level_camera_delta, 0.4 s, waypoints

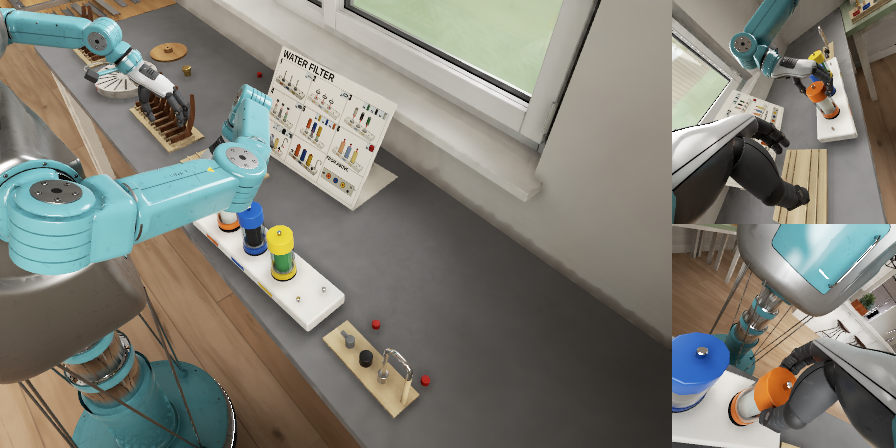R -269 793 854, 0 100 0, -91 0 -41, 53, tips 15 10 125, 24 79 126, 7 78 126. L -419 713 1026, 0 100 0, -98 0 18, 62, tips 15 -8 125, 24 -85 126, 6 -85 126. Base. Camera 948, 0 73 68, 100 0 0

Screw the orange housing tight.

R502500501500500500481t502531495i499486498m500485496 L501500500t500500500i500499500m500500500 B500500500
